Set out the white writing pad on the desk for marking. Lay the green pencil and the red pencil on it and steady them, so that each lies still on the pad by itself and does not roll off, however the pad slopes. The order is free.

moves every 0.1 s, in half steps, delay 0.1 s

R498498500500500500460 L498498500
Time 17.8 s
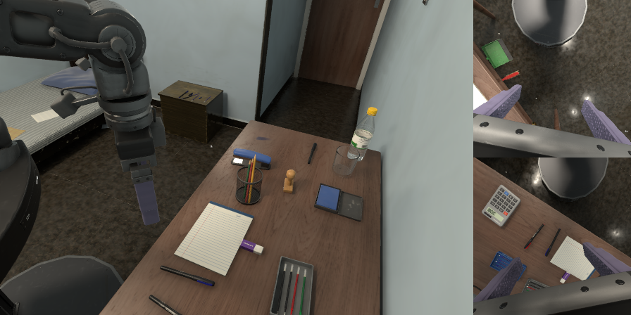C538 R463593336500600500463500593110e388514300 L424610430500600500463500593110e345514438

R503502507501500496460 L492498508
R510510521500500490460 L485496523
R518518539500498482460 L473494541
R531526556500498473460 L463492557
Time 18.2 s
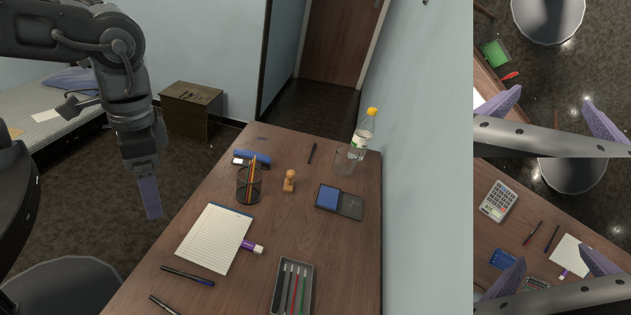C538 R465595339505600500462502593090e388514300 L423610434500600500463500593110e343514438

R538532568499498467460 L458490569
R541536574500496463460 L456492570
R543538577500496461460 L463492559
R543536577500498461460 L472494545
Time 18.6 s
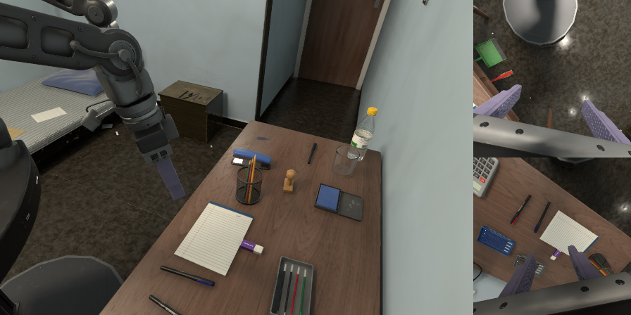C538 R474602354529596499462512592054e390514303 L414608448500600500463500593110e335513440

R543534577502498462466 L482496527
R542534579502496462500
R542534579500496461500
R542534579500496461500
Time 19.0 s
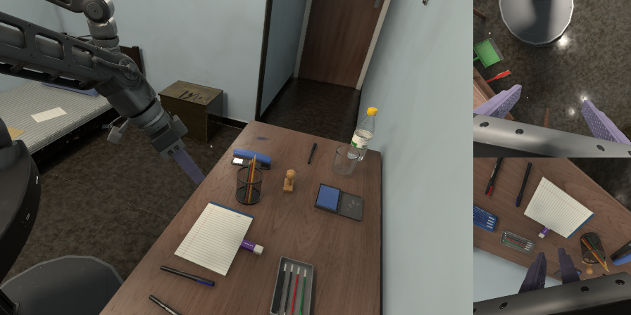C538 R484610371554584500465522591018e398516310 L411608453500600500463500593110e332513440

R541534576500496461500
R540532578500496461500
R540530578502496462500
R542530579502496462500
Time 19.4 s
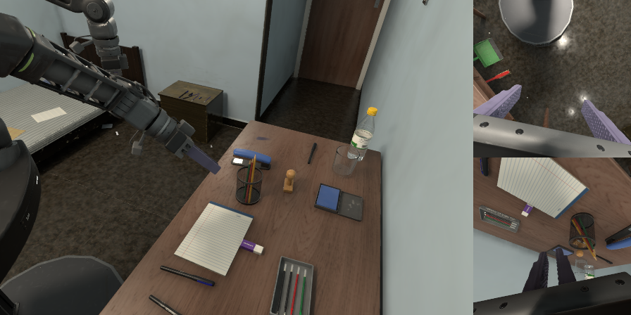C538 R493618388575566501470532590016e408521326 L411608453500600500463500593110e332513440

R540530578501496459500
R540530578501496459500
R538530578500496461500
R539530576500496461500
